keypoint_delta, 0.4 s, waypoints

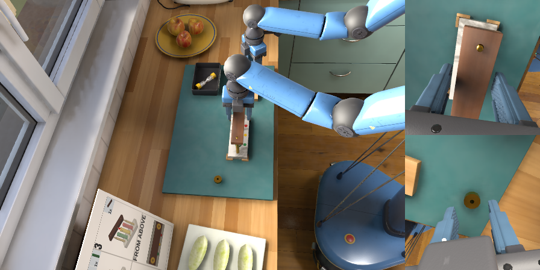R 84 999 918, 0 100 0, -43 0 90, 42. L 16 944 652, 0 100 0, 99 0 -11, 52. Camera 1066, -9 85 52, 99 11 0

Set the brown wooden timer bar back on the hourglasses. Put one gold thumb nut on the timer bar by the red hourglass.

L499474497500499501500499499
